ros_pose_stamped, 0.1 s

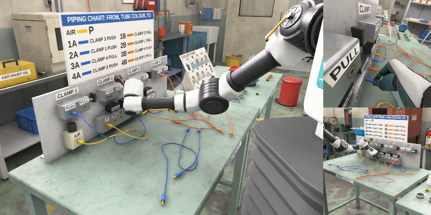R 422 -675 60, 33 -32 -89, -69 -72 0, 0, tips 15 43 125, 17 51 126, 6 45 63, -10 43 56, -22 42 51. Base. Camera 434 385 528, -12 -92 -38, -99 13 1
pose: {position: {x: 0.4224, y: -0.6746, z: 0.0602}, orientation: {x: 0.902, y: -0.362, z: 0.218, w: 0.089}}
gripper: {position: 0.0000}
thumb: {thumb_x: 0.0146, thumb_y: 0.0425, thumb_z: 0.1252}
index: {index_x: 0.0166, index_y: 0.0512, index_z: 0.1255}
middle: {middle_x: 0.0060, middle_y: 0.0448, middle_z: 0.0631}
ring: {ring_x: -0.0099, ring_y: 0.0427, ring_z: 0.0559}
little: {little_x: -0.0218, little_y: 0.0421, little_z: 0.0508}
base: {forward: 0.0000, left: 0.0000, turn_left: 0.000}

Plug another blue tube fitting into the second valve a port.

pose: {position: {x: 0.4296, y: -0.6780, z: 0.0602}, orientation: {x: 0.901, y: -0.359, z: 0.225, w: 0.089}}
thumb: {thumb_x: 0.0181, thumb_y: 0.0739, thumb_z: 0.1103}
index: {index_x: 0.0227, index_y: 0.0198, index_z: 0.1084}
middle: {middle_x: 0.0060, middle_y: 0.0449, middle_z: 0.0631}
ring: {ring_x: -0.0100, ring_y: 0.0430, ring_z: 0.0557}
little: {little_x: -0.0214, little_y: 0.0418, little_z: 0.0513}
base: {forward: 0.0001, left: -0.0001, turn_left: 0.000}
